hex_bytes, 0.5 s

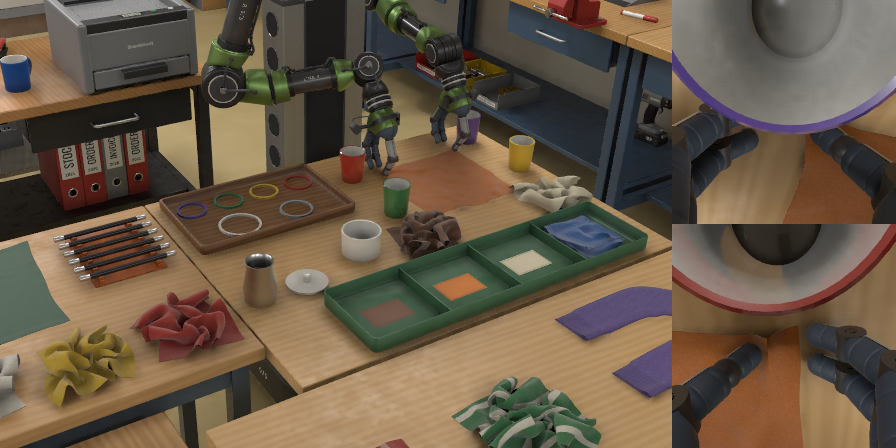R 123 986 1974, 0 100 0, -51 0 86, 30, tips 0 -24 146, 12 23 146, -12 23 146. L 304 984 2120, -9 100 3, 61 8 -78, 34, tips 0 27 145, 12 -25 147, -12 -25 146. Base. Camera 1003, 1 50 86, 100 -1 0

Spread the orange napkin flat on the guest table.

7F97C67258057EA7F9C5C8008008008008008008008008007D38347257F6822829BBE800800800800800800800800800800800800
